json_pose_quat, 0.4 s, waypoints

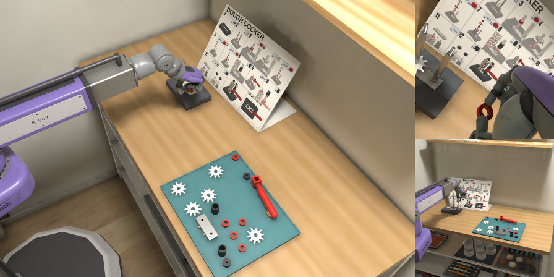R 731 -159 144, -4 0 -100, 97 -23 -4, 2, tips 18 31 104, 19 63 104, 7 33 76, -8 29 69, -17 31 61. Base. Camera 29 -940 1172, 45 44 -78, 70 -71 0
{"arm": {"position": [0.731, -0.159, 0.144], "rotation": [0.012, -0.785, -0.620, 0.013], "gripper": 0.002, "thumb": [0.018, 0.031, 0.104], "index": [0.019, 0.063, 0.104], "middle": [0.007, 0.033, 0.076], "ring": [-0.008, 0.029, 0.069], "little": [-0.017, 0.031, 0.061]}, "base": [0.000, 0.000, 0.000]}

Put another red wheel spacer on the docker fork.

{"arm": {"position": [0.759, -0.086, 0.165], "rotation": [0.016, -0.792, -0.610, 0.015], "gripper": 0.000, "thumb": [0.017, 0.033, 0.103], "index": [0.019, 0.060, 0.103], "ring": [-0.008, 0.029, 0.068], "little": [-0.016, 0.032, 0.062]}}
